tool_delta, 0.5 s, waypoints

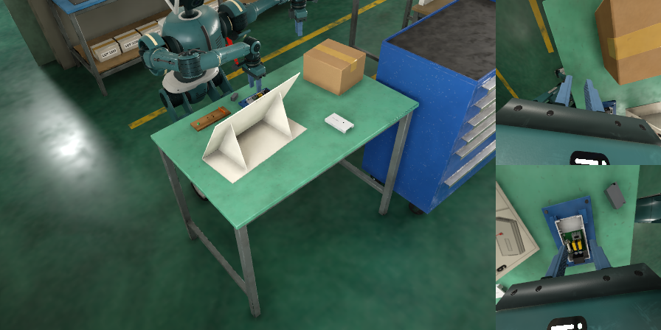R -64 1062 1514, 0 100 1, -61 0 79, 42. L 154 949 1772, 0 100 0, 20 0 -98, 24. Base. Camera 1943, -7 72 69, 100 9 0

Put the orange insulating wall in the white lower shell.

R670536517500500500522 L500500500 B500500500
